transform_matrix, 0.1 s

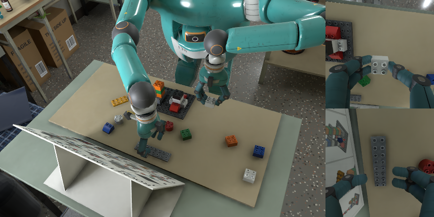R 639 29 55, 0 0 -100, -100 6 0, 42, tips 0 -30 129, 12 29 131, -12 29 131. L 430 164 102, 0 -1 -100, 3 100 -1, 27, tips 0 22 145, 12 -22 146, -12 -22 146. Base. Camera 1056 305 784, -59 -31 -75, -38 92 -8
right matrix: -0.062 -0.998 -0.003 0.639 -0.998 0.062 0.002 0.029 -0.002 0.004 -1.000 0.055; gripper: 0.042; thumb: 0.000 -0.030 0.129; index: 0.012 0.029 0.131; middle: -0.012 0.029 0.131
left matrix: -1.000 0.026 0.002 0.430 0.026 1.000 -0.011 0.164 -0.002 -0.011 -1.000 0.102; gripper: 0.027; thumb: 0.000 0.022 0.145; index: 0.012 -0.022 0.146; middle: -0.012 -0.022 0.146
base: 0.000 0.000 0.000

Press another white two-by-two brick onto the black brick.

right matrix: -0.062 -0.998 -0.004 0.639 -0.998 0.062 0.003 0.029 -0.003 0.004 -1.000 0.055; index: 0.012 0.029 0.130
left matrix: -0.999 0.038 0.002 0.424 0.038 0.999 -0.015 0.132 -0.002 -0.015 -1.000 0.107; gripper: 0.012; thumb: 0.000 0.012 0.142; index: 0.012 -0.013 0.144; middle: -0.012 -0.014 0.144
